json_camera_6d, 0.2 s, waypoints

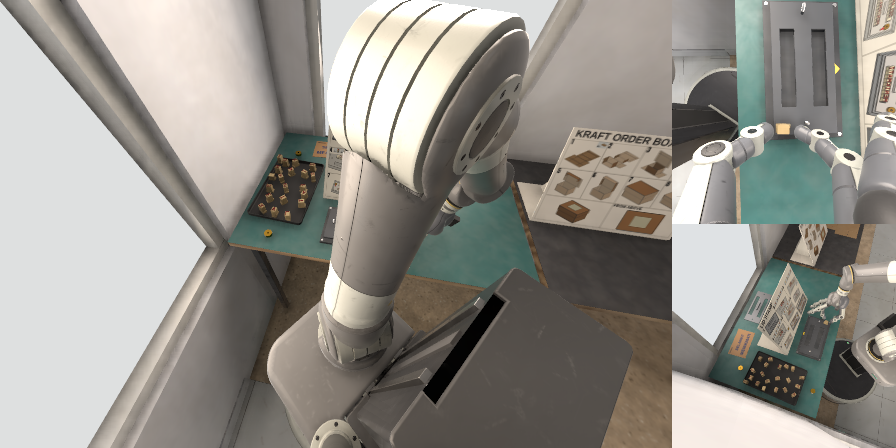R 196 29 717, -35 44 83, 27 -80 54, 27, tips 0 -26 176, 30 118 163, 0 24 178, -30 121 160. Base. Head -42 54. Camera 678, 0 -59 -81
{"arm": {"position": [0.196, 0.029, 0.717], "rotation": [-0.898, -0.412, -0.157, 0.272, -0.797, 0.539], "gripper": 0.027, "thumb": [0.000, -0.026, 0.176], "index": [0.030, 0.118, 0.163], "middle": [0.000, 0.024, 0.178], "ring": [-0.030, 0.121, 0.160]}, "base": [0.000, 0.000, 0.000], "head": [-0.741, 0.944]}

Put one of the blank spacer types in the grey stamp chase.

{"arm": {"position": [0.196, 0.028, 0.716], "rotation": [-0.927, -0.363, -0.098, 0.253, -0.796, 0.550], "gripper": 0.027, "thumb": [0.000, -0.026, 0.176], "index": [0.030, 0.122, 0.160], "middle": [0.000, 0.024, 0.178], "ring": [-0.030, 0.123, 0.158]}, "base": [0.000, 0.000, 0.000], "head": [-0.734, 0.944]}
